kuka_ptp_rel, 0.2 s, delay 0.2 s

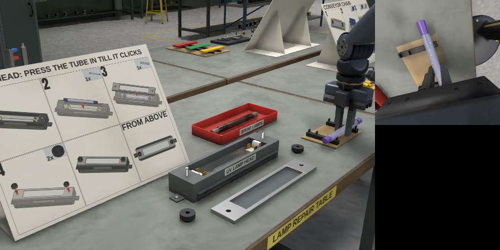R joints 69 38 97 0 45 -118, 211 -387 876, 0 0 -100, -76 65 0, 17. Torso joints 496. Base. Camera 548 700 1316, 7 -93 -37, -100 -7 0

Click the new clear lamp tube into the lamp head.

PTP_REL {A1 -0.03, A2 -1.43, A3 -0.15, A4 0.00, A5 1.58, A6 0.04}
GRIP(11.9)
